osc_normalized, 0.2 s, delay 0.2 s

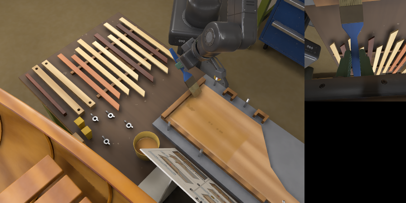R 438 -69 130, -28 -38 -88, 81 -59 0, 15. Base. Camera 1040 -97 846, -52 -6 -85, -14 99 2

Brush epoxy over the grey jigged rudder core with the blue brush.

[0.000, 0.000, 0.000, 0.000, 0.000, 0.000, 1.00, 0.000, 0.000, 0.000]
